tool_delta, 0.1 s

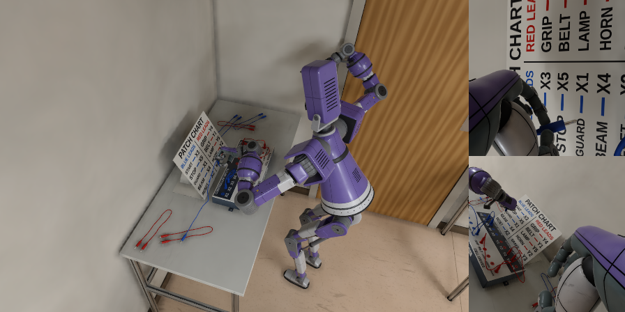R 458 1047 1654, -25 96 -8, -92 -27 -28, 10, tips 17 29 106, 18 65 108, 6 43 74, -10 40 66. L -98 1280 1238, -67 62 -41, 63 17 -76, 0, tips 18 -35 106, 20 -56 108, 6 -45 63, -10 -43 56. Base. Camera 1466, 0 70 71, 100 1 0

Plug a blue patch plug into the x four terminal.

R500500500500500500501t500500500i500501500m500500500r500500499 L536509469515483525499t502492496i501508495m500500500r500500500 B500500500
